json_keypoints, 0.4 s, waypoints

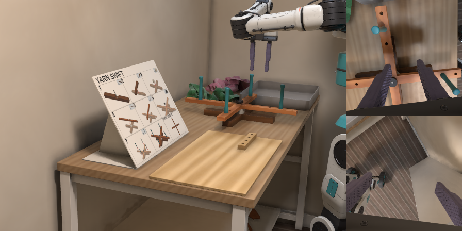R 386 -421 385, 0 0 -100, 0 -100 0, 128. L 501 173 205, 0 0 -100, -76 -65 0, 51. Base. Camera -1125 1395 512, 86 -43 -25, -44 -90 2
{"right": {"points": [385.9, -421.4, 505.5, 385.8, -347.3, 385.6, 385.8, -495.3, 385.4]}, "left": {"points": [501.5, 173.6, 325.2, 474.4, 150.2, 205.3, 528.2, 196.7, 205.1]}, "base": [0.0, 0.0, 0.000]}

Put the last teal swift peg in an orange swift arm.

{"done": true}
